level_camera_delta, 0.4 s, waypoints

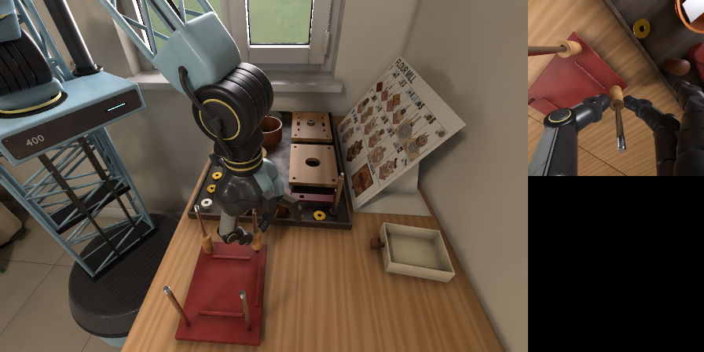R -32 421 313, 3 100 3, 77 -5 63, 17, tips 0 -20 175, 30 95 176, 0 20 177, -30 94 176. Camera 1364, -2 66 75, 100 3 0

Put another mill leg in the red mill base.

R500511500500500500485t500511496i500500500m500483493
